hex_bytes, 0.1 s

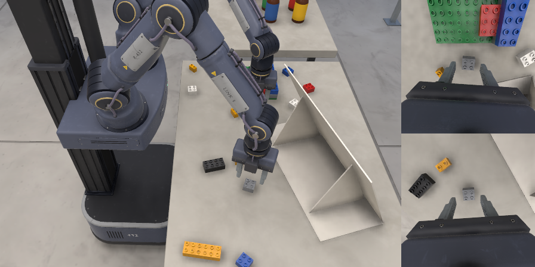R 140 793 546, 0 100 1, 93 1 -36, 56. L 193 810 882, 0 100 0, 99 0 -12, 56. Base. Camera 851, 0 75 67, 100 0 0

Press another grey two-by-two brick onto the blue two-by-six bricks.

8008008008008008007CC80480985280A7FE7FF91C800800800
